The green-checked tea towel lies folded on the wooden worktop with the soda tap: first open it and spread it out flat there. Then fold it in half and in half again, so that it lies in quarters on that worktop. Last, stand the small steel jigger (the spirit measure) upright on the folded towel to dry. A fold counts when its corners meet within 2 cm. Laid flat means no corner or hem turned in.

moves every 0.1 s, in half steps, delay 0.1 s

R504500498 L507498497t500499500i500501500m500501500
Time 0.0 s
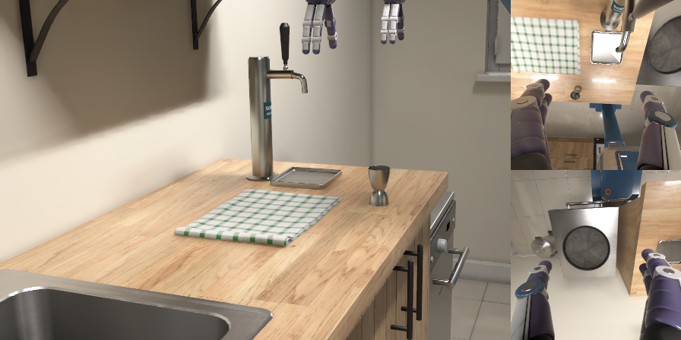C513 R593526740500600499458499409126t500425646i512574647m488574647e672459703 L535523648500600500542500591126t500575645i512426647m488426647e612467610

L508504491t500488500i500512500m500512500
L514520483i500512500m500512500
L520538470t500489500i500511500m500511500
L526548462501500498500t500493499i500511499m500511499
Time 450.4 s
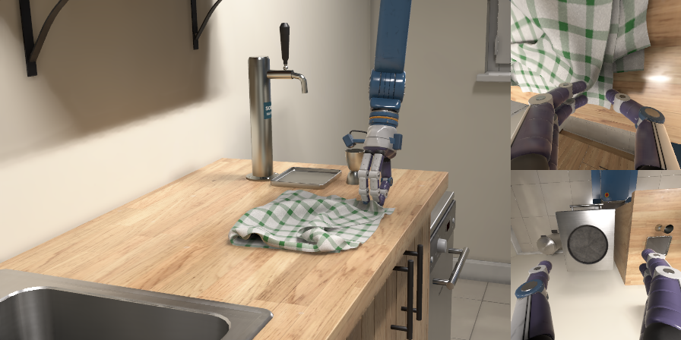C513 R593499740500600499458499409126t500425646i512574647m488574647e672431703 L555598598484593466551537578027t500523645i512478646m488480646e584464603

hold
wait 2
L508500491509500497500
L513500487520502492500
L515500481528504487500
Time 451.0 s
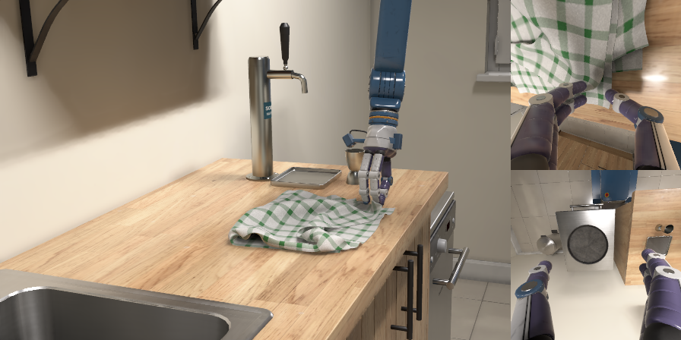C513 R593499740500600499458499409126t500425646i512574647m488574647e672431703 L556598598486594470552533579026t500522645i512479646m488479647e583464600

L516500480532506485500
L521500480530506484500
L528500483524508485500
L531500487519508486500
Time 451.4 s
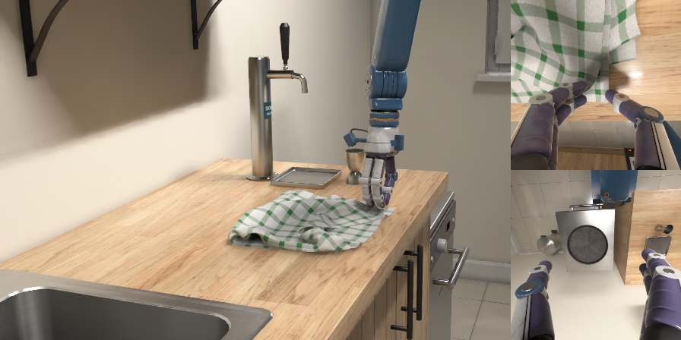C513 R593499739500600499458499409126t500425646i512574647m488574647e672431703 L558598597496600492558509581026t500522645i512479646m488479647e583465573

L534500489515510488500
L533500491510510492500
L534502489506508494500
L534500489503508495500
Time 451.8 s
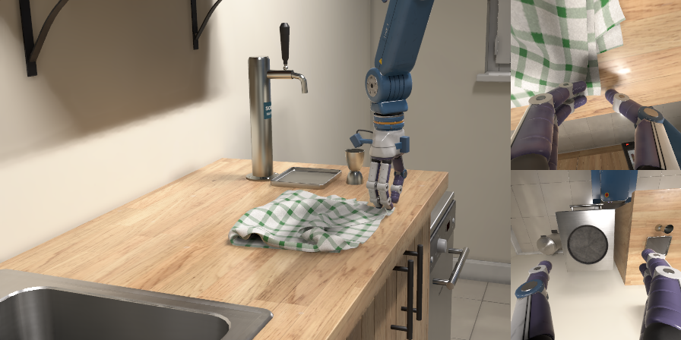C513 R593499740500600499458499409126t500425646i512574647m488574647e672431703 L562598597502600503563496577026t500522645i512479646m488479647e585469557

L536500490502508497500
L534500492501508498500
L536500493499506497500
L536498493501506496500
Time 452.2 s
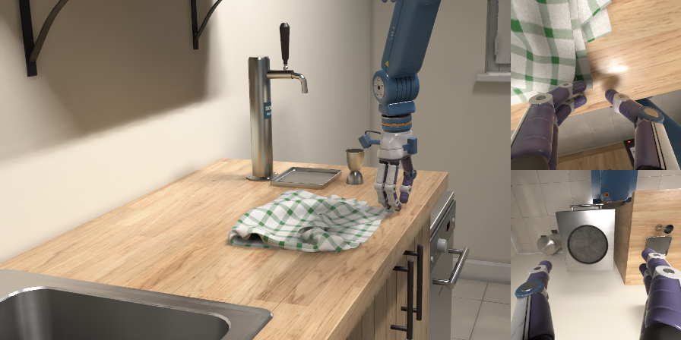C513 R593499740500600499458499409126t500425646i512574647m488574647e672431703 L567599598504600505567493574026t500522645i512479646m488479647e586471554

L535498495
L535498495501504498500
L536498493501504498500
L532492492501504498500
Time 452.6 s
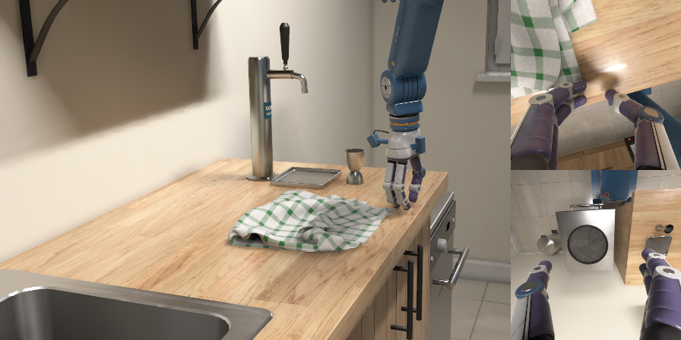C513 R593499740500600499458499409126t500425646i512574647m488574647e672431703 L572599599506600506569492572026t500522645i512479646m488479647e586471554

L527484492
L514472490
L501464488500502500500
L480460484502500501500
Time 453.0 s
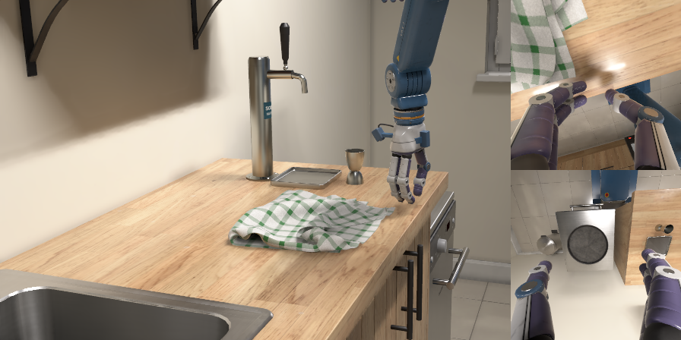C513 R593499740500600499458499409126t500425646i512574647m488574647e672431703 L573595600506600506570491571026t500522645i512479646m488479647e588470550

L464462478503500502500
L454462476503500502500
L452464475502500504500
L459468475502500504500
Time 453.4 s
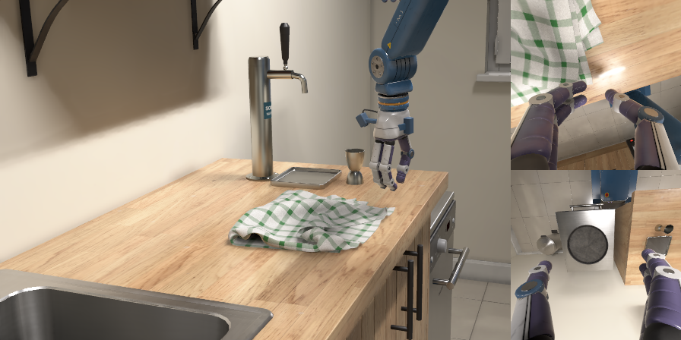C513 R593499740500600499458499409126t500425646i512574647m488574647e672431703 L563587598504600509570491571026t500522645i512479646m488479647e593470544

L471474478
L488484482502498501500
hold
hold
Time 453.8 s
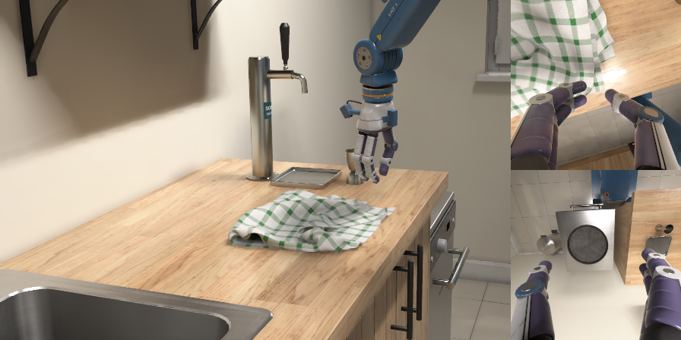C513 R593499740500600499458499409126t500425646i512574647m488574647e672431703 L555583597501599510570492571026t500522645i512479646m488479647e595469541

hold
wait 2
L516498484498516499500
L516500480497532501500
L516502477497546501500
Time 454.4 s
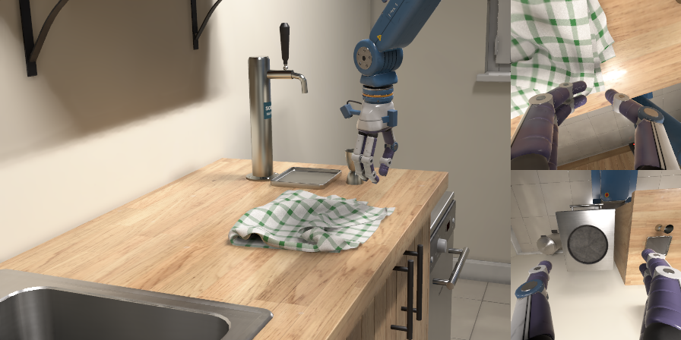C513 R593499740500600499458499409126t500425646i512574647m488574647e672431703 L556584596501600510573492568026t500522645i512479646m488479647e595469541

L514504476494554501500
L514504476494558501500
L514504476496558502500
L515504474496558502500
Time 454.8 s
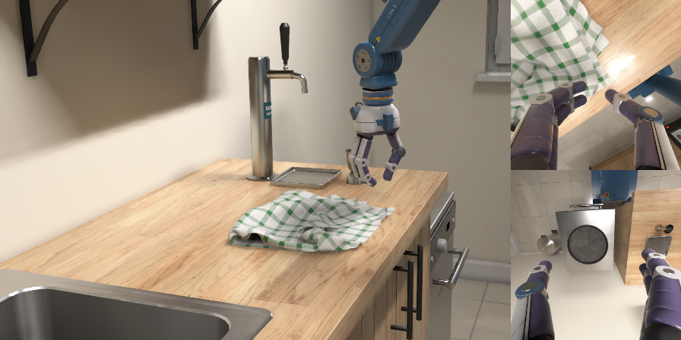C513 R593499740500600499458499409126t500425646i512574647m488574647e672431703 L556585594502600506593496536026t500522645i512479646m488479647e595469542

L515504474496558502500
L515504474494558501500
L515504474494556501500
L516502477494550501500
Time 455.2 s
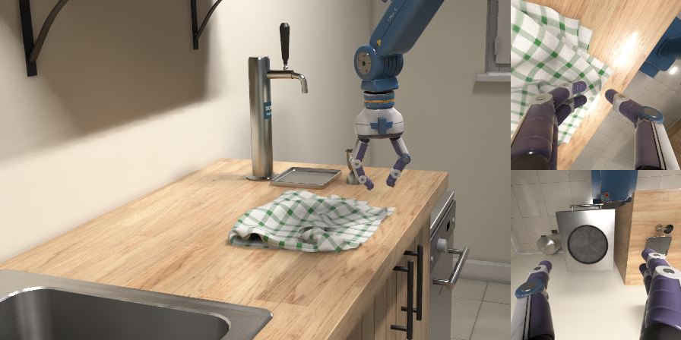C513 R593499740500600499458499409126t500425646i512574647m488574647e672431703 L556587591502600502600498494026t500522645i512479646m488479647e594471541

L515502478497540501500
L514500483498522499500
hold
hold
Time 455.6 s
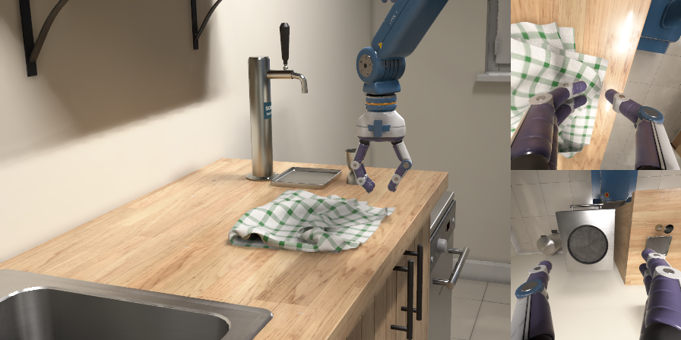C513 R593499740500600499458499409126t500425646i512574647m488574647e672431703 L556588589501600500594499466026t500522645i512479646m488479647e594472540

hold
L517510485500496500500
L521524483501492503500
L521532483501492503500
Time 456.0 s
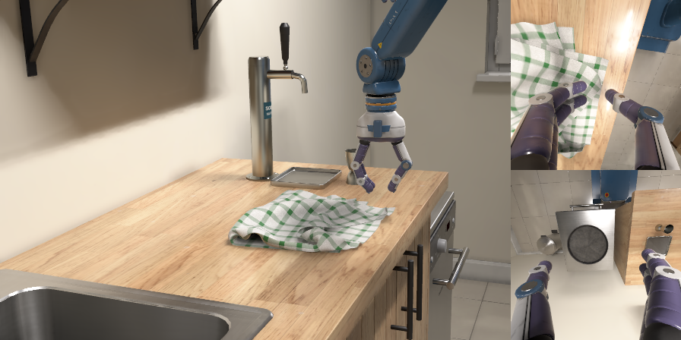C513 R593499740500600499458499409126t500425646i512574647m488574647e672431703 L557589589500600500594499467026t500522645i512479646m488479647e594473540

L518534483502494501500
L514530486500496500500
L512522489
L513516492
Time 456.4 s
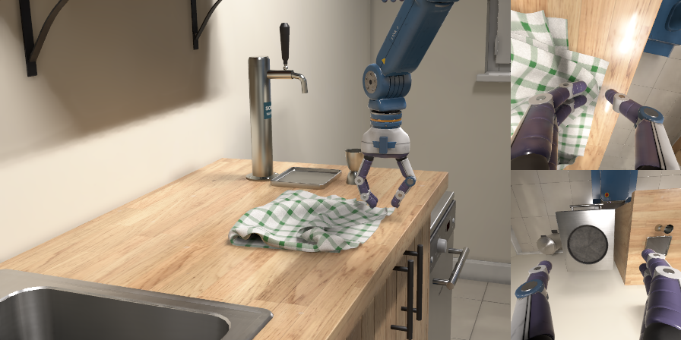C513 R593499740500600499458499409126t500425646i512574647m488574647e672431703 L558596588499600501596501471026t500522645i512479646m488479647e591476541

L514512490
L513506487
hold
hold
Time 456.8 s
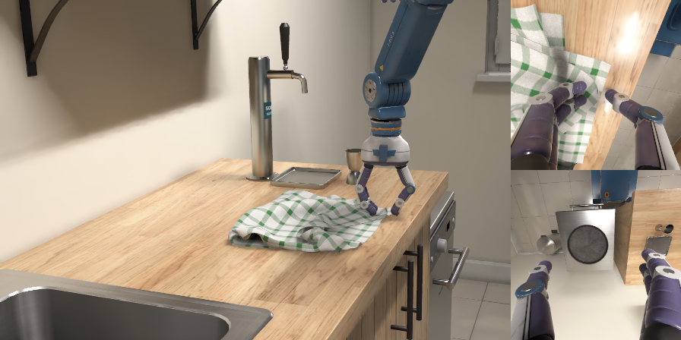C513 R593499740500600499458499409126t500425646i512574647m488574647e672431703 L558600589499600500596502471026t500522645i512479646m488479647e589476545

hold
hold
Lt500496500i500504500m500505500
hold
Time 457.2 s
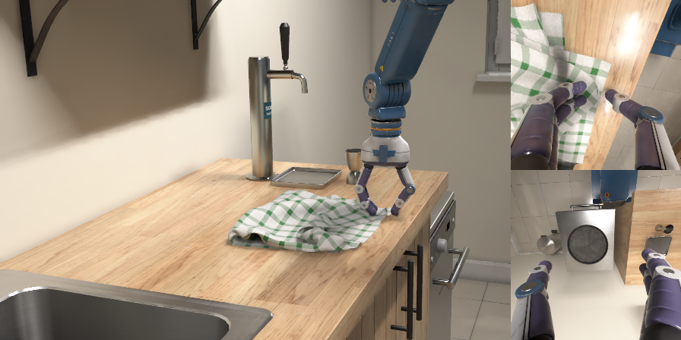C513 R593499740500600499458499409126t500425646i512574647m488574647e672431703 L558600589498600500596502471026t500522645i512479646m488479647e589476545

L512496489t500496500i500504500m500505500
Lt500496500i500504500m500505500
Lt500496500i500504500m500505500
Lt500496500i500504500m500505500
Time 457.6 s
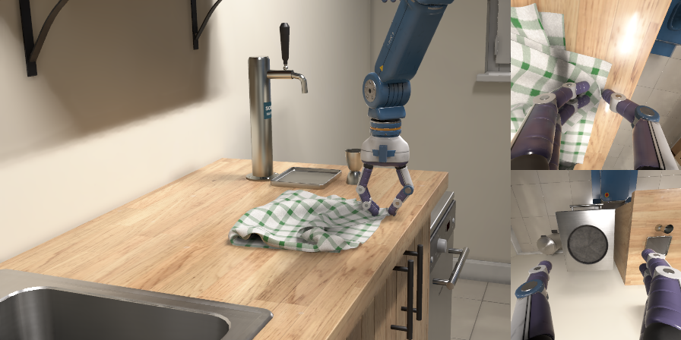C513 R593499740500600499458499409126t500425646i512574647m488574647e672431703 L558600589498600501596502471015t500517645i512484646m488485647e589476545

Lt500496500i500504500m500505500
Lt500496500i500504500m500505500
Lt500496500i500504500m500505500
Lt500496500i500504500m500506499
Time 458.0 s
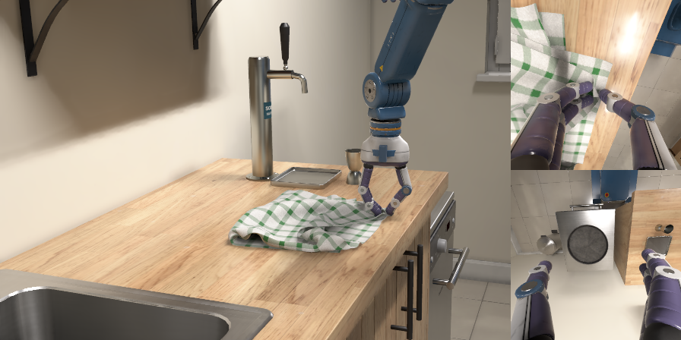C513 R593499740500600499458499409126t500425646i512574647m488574647e672431703 L558600589498600500596502471006t500512645i512488646m488490647e589476545

Lt500496500i500504500m500506499
Lt500496500i500505500m500506500
Lt500495500i500505500m500505500
Lt500494500i500506500m500506500
Lt500498499i500507499m500503499
